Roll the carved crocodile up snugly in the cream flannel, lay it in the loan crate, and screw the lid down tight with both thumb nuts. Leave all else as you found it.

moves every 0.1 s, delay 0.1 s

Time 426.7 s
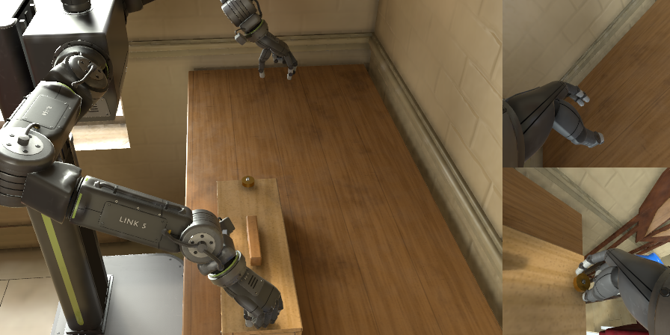C538 R502695393500600501592500462005t498528604i527553605m506538558r492535552l482534546e411623408 L515675573500600500400500504060t512497604i520425606m506424605r492466555l482467550e458623643

hold
Rt510505499i494492497
Rt510505499i493492497
Rt511505498i492492497
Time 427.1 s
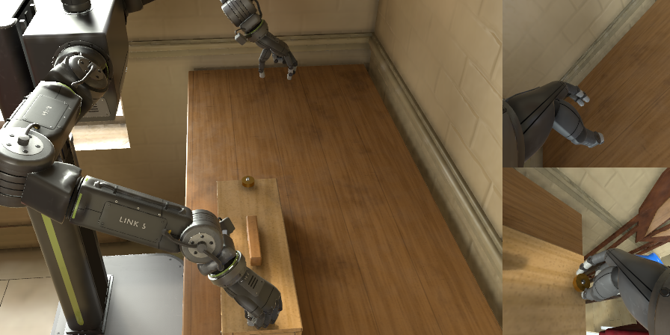C538 R502695393500600501592500462007t501527604i525554605m506538558r492535552l482534546e411623408 L515675573500600500400500504060t512497604i520425606m506424605r492466555l482467550e458623643

Rt512506498i492492497
Rt512508498i493491497
Rt511509497i494490497
Rt510510497
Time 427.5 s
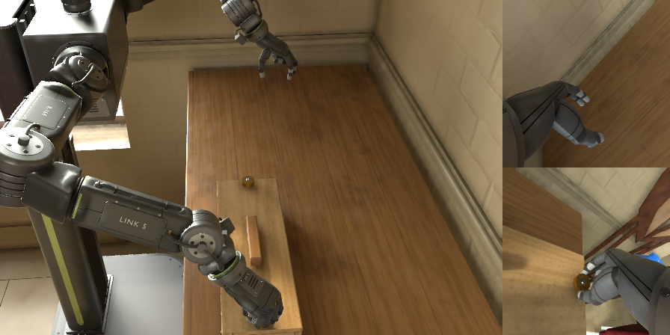C538 R502695393500600501592500462013t508523604i516558606m506538558r492535552l482534546e410623408 L515675573500600500400500504060t512497604i520425606m506424605r492466555l482467550e458623643

Rt505499500i497500500
Rt503497500i499503500
Rt502496500i499504500
Rt499497500i502503500
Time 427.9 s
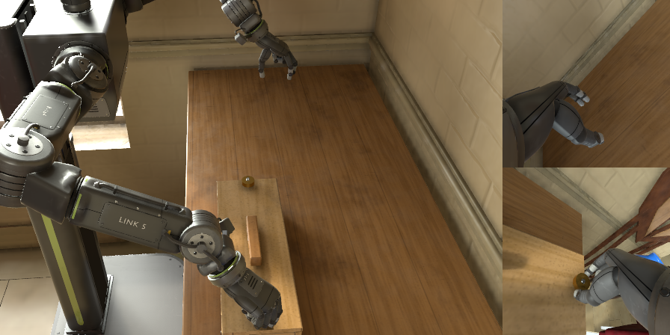C538 R502695393500600501592500462017t514520604i512560606m506538558r492535552l482534546e410623408 L515675573500600500400500504060t512497604i520425606m506424605r492466555l482467550e458623643

Rt491499500i508500500
Rt485503500i514496500
Rt485507499i515493499
Rt491508499i509492499
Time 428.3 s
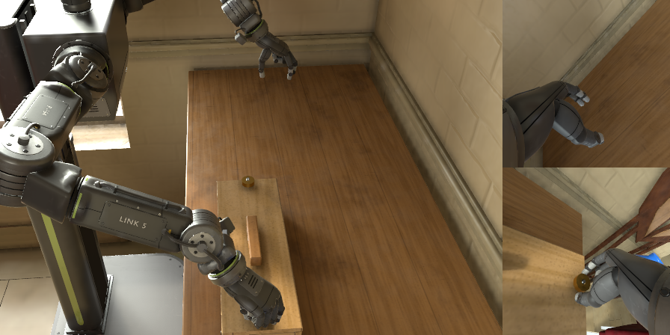C538 R502695393500600501592500462017t503519605i523560606m506538558r492535552l482534546e411623408 L515675573500600500400500504060t512497604i520425606m506424605r492466555l482467550e458623643

Rt500510500i501491499
Rt506511499i494490498
Rt508510499i493489497
Rt509506500i494492498
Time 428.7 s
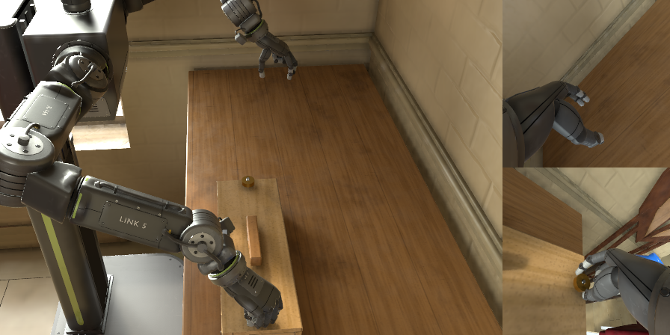C538 R502695393500600501592500462004t499528604i527553605m506538558r492535552l482534546e411623408 L515675573500600500400500504060t512497604i520425606m506424605r492466555l482467550e458623643

Rt509505500i494492498
Rt510505499i494492497
Rt510506498i493492497
Rt511506498i493492497
